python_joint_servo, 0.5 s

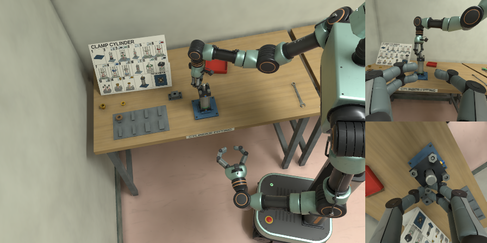R joints 42 3 55 2 -96 -77, 625 -262 1042, 0 0 -100, 24 97 0, 4, tips 0 -10 146, 12 12 147, -12 10 147. L joints -11 11 83 114 -73 -20, 422 95 1080, 37 -92 11, -93 -37 0, 29, tips 0 24 129, 12 -23 131, -12 -23 131. Torso joints 943. Base. Camera 371 761 2317, 19 -52 -84, -97 -21 -9
right.servo_j([0.727, 0.048, 0.952, 0.040, -1.678, -1.352])
right.gripper.move(0.004)
right.move_thumb(0.000, -0.010, 0.146)
right.move_index(0.012, 0.012, 0.147)
right.move_middle(-0.012, 0.010, 0.147)
left.servo_j([-0.187, 0.191, 1.457, 1.982, -1.266, -0.352])
left.gripper.move(0.029)
left.move_thumb(0.000, 0.024, 0.129)
left.move_index(0.012, -0.023, 0.131)
left.move_middle(-0.012, -0.023, 0.131)
torso.move(0.943)
base.move(0.000, 0.000, 0.000)

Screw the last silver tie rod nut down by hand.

right.servo_j([0.723, 0.048, 0.962, 0.040, -1.684, -0.935])
right.gripper.move(0.000)
right.move_thumb(0.000, -0.004, 0.142)
right.move_index(0.012, 0.005, 0.145)
right.move_middle(-0.012, 0.004, 0.145)
left.servo_j([-0.188, 0.191, 1.458, 1.982, -1.266, -0.352])
left.move_index(0.012, -0.022, 0.131)
left.move_middle(-0.012, -0.023, 0.130)
